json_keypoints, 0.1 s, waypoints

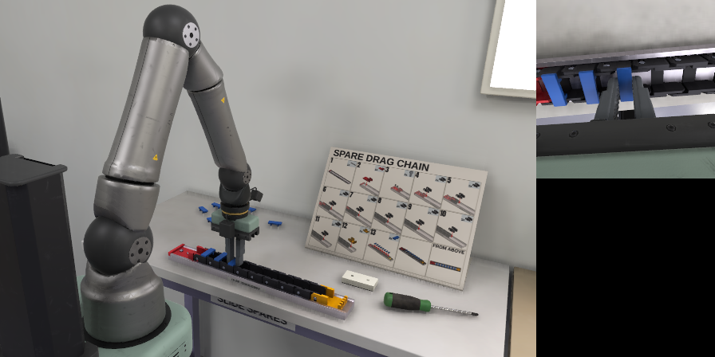R 376 -28 45, 0 0 -100, -3 -100 0, 15. Base. Camera -469 -567 603, 83 45 -32, 48 -88 2
{"arm": {"points": [375.9, -27.6, 165.4, 376.0, -10.2, 45.4, 375.1, -45.4, 45.5]}, "base": [0.0, 0.0, 0.000]}

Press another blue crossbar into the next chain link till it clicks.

{"arm": {"points": [375.9, -28.3, 165.4, 375.9, -18.0, 45.4, 375.5, -38.0, 45.3]}, "base": [0.0, -0.5, 0.000]}
